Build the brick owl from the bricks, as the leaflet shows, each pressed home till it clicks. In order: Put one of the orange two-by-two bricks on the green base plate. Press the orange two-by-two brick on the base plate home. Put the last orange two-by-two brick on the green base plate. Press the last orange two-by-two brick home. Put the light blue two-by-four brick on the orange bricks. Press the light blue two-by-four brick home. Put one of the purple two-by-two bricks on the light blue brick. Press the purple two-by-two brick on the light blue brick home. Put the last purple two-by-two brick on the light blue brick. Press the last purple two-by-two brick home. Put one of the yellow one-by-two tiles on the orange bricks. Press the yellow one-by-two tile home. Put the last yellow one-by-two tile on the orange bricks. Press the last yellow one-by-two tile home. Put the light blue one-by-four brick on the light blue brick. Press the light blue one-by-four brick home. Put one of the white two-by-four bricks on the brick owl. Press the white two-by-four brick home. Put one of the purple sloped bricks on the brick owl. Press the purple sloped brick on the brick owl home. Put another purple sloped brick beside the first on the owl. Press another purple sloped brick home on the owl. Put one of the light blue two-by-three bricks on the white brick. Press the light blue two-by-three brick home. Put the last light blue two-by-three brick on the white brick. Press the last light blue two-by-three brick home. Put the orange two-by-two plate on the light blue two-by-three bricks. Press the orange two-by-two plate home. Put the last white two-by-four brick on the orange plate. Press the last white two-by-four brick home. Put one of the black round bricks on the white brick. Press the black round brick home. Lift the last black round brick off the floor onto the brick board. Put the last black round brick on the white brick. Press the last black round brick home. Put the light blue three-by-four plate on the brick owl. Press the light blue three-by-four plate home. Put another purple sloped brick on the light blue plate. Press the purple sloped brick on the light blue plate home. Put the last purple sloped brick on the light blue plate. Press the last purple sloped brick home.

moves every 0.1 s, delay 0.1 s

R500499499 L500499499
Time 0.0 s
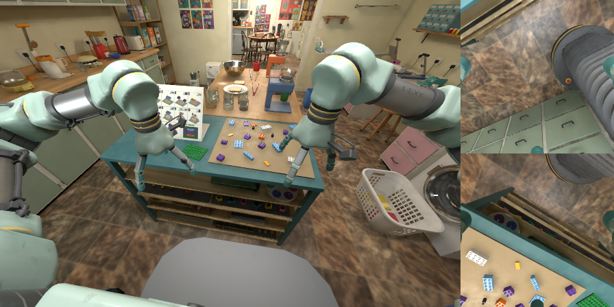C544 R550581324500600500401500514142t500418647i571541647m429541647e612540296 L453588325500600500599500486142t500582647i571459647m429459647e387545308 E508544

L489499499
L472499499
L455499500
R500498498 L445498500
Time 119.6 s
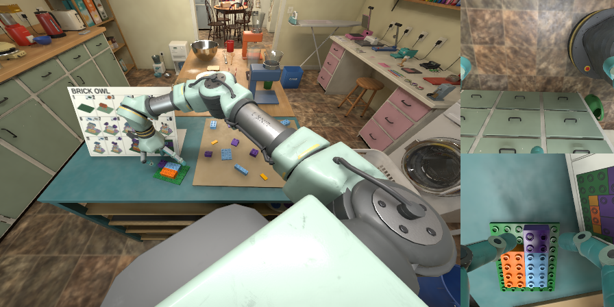C550 R427631349500600500573500568098t500471649i527516648m405555630e495553339 L365586245500600500585500553142t500582647i571459647m429459647e365547177 E468550

Rt500514499i493496501
Rt500516497i492496500
Rt500514496i491495499
Ri490494498
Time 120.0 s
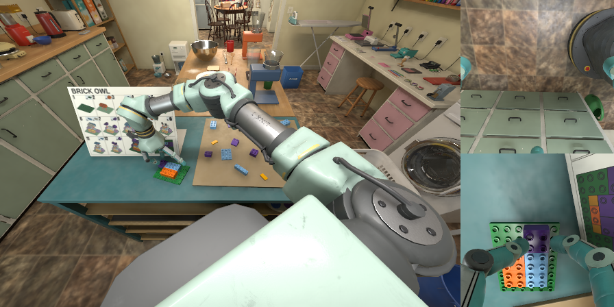C550 R427631349500600500573500568080t500487648i519511650m405555630e495553339 L365586245500600500585500553142t500582647i571459647m429459647e365547177 E468550

Ri490494497
hold
hold
R501501499
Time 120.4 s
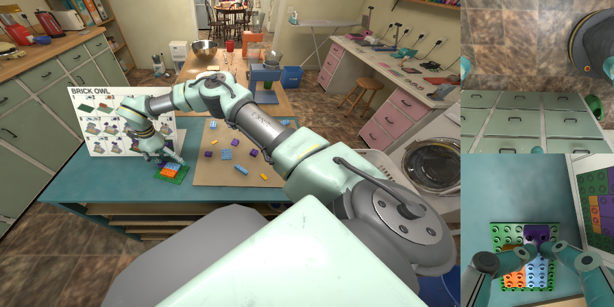C550 R427631349500600500573500568069t500492646i508505647m405555630e495553339 L365586245500600500585500553142t500582647i571459647m429459647e365547177 E468550

R501502499
R501504498
R501504499
R502505499
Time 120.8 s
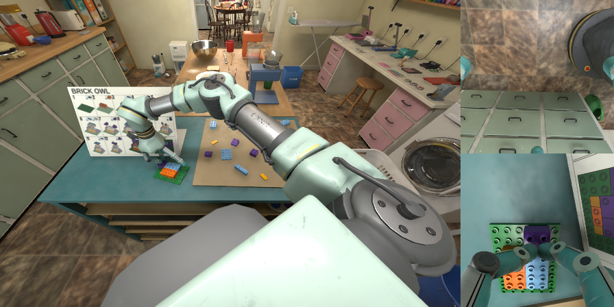C550 R426632349500600500573500568069t500492646i508505647m405555630e494554339 L365586245500600500585500553142t500582647i571459647m429459647e365547177 E468550

R502505499
R502505499
R502505499i499499500
R502507499t500500501i498499500
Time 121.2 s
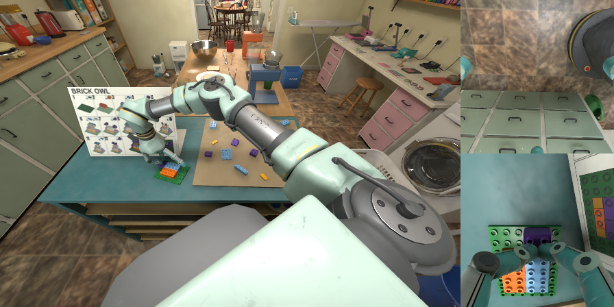C550 R426633349500600500573500568068t500492646i507505646m405555630e494554339 L365586244500600500585500553142t500582647i571459647m429459647e365547177 E468550

R502508499t500500502i498498501
R502510499
R503510499t500498502i499497501
Rt500499500i501498501
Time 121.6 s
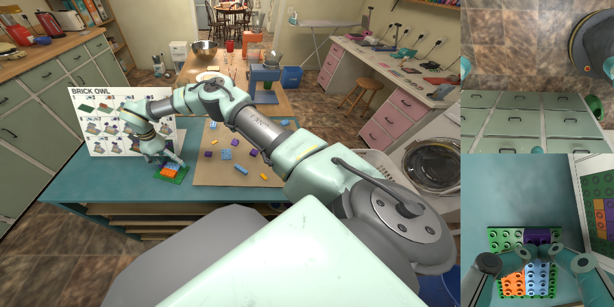C550 R426634349499600501573500568066t500493647i505504646m405555630e494555339 L364586245500600500585500553142t500582647i571459647m429459647e364547178 E468550

Ri503498501
Ri505499501
Ri507501502
Ri508501502
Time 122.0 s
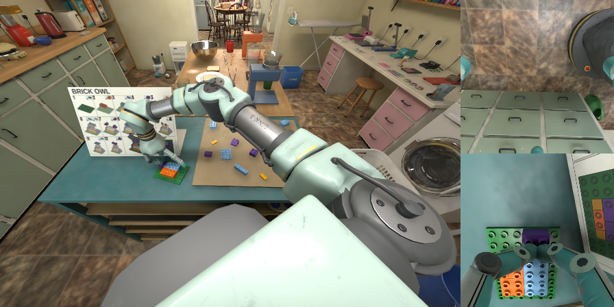C550 R426634350499600501573500568066t500493647i505503645m405555630e493555340 L364586245500600500585500553142t500582647i571459647m429459647e364547178 E468550

Rt500499500i509502503
R503508498i511502505
Rt500497501i509500504
Ri507498504
Rt500497502i505497503
R503507498i504496503
R502504498i503496502
R502501498
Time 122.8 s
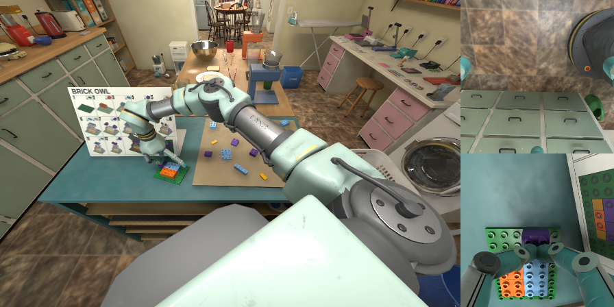C550 R426634350499600501573500568066t500492646i506503645m405555630e493555340 L364586245500600500585500553142t500582647i571459647m429459647e364547178 E468550

R502498497
R502495497t500501500i503503502
R502492497t500501500i502503502
R503489498i500502500
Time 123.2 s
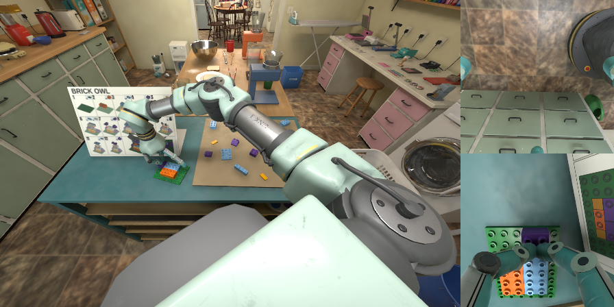C550 R426633349500600500573500568069t500492647i508504647m405555630e494554339 L364586245500600500585500553142t500582647i571459647m429459647e364547177 E468550

R505484498
R507481498
R508479498i500499500
R509478498
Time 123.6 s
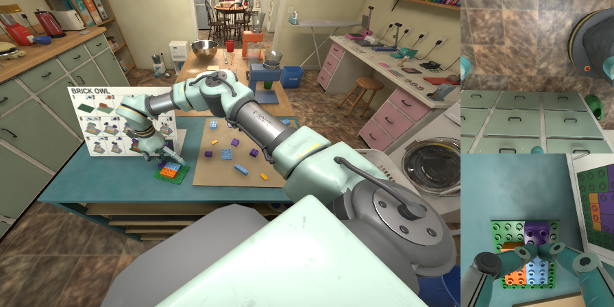C550 R428628348500600500573500568068t500492647i507505647m405555630e496551340 L365586244500600500585500553142t500582647i571459647m429459647e365547177 E468550

R509477497
R509478497
R507484497
hold
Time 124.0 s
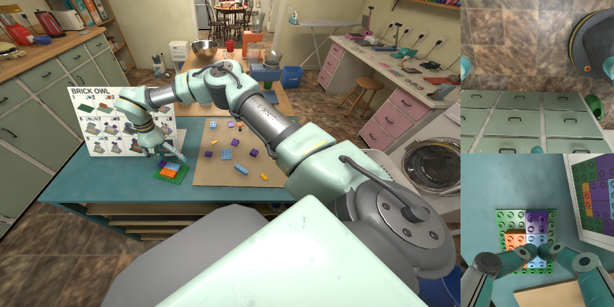C550 R430622348500600500573500568068t500492647i507505647m405555630e499546342 L365586244500600500585500553142t500582647i571459647m429459647e365547177 E468550

hold
hold
hold
Rt500492499i507504500
hold
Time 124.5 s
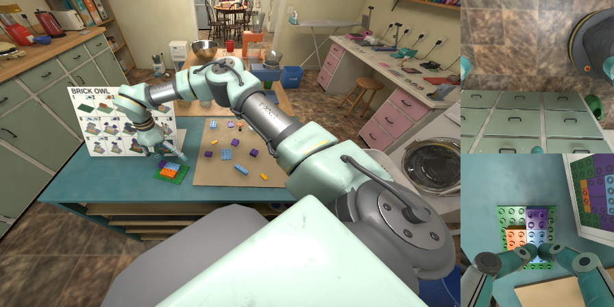C550 R430621348500600500573500568070t500490647i509505647m405555630e499546342 L365586245500600500585500553142t500582647i571459647m429459647e365547177 E468550

Rt500492498i507504499
Rt500489499i507504499
Rt500487500i507504499
R502499500t500485501i508504500
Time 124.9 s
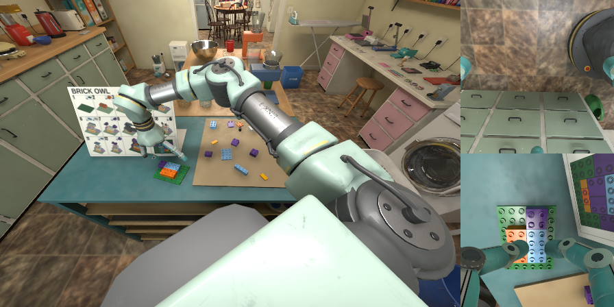C550 R430621348500600500573500568086t500476645i517510646m405555630e499546342 L365586245500600500585500553142t500582647i571459647m429459647e365547177 E468550

Rt500488501i510505501
Ri510506501
Ri508505501
Ri505503500
